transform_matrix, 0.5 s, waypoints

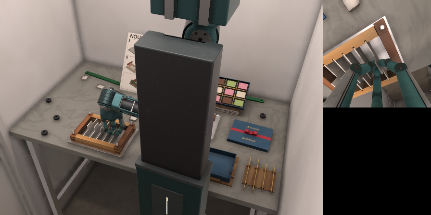R 66 347 52, 2 -3 -100, -82 -57 0, 1, tips 0 -7 153, 10 6 153, -7 4 152. Base. Camera -785 -247 1012, 71 31 -63, 40 -92 0
matrix: 0.566 -0.825 0.018 0.066 -0.824 -0.566 -0.027 0.347 0.033 0.000 -0.999 0.052; gripper: 0.001; thumb: 0.000 -0.007 0.153; index: 0.010 0.006 0.153; middle: -0.007 0.004 0.152
base: 0.000 0.000 0.000

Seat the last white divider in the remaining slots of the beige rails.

matrix: 0.565 -0.825 0.018 0.066 -0.824 -0.565 -0.028 0.347 0.033 0.001 -0.999 0.052; gripper: 0.006; thumb: 0.000 -0.010 0.153; index: 0.013 0.007 0.153; middle: -0.009 0.005 0.152
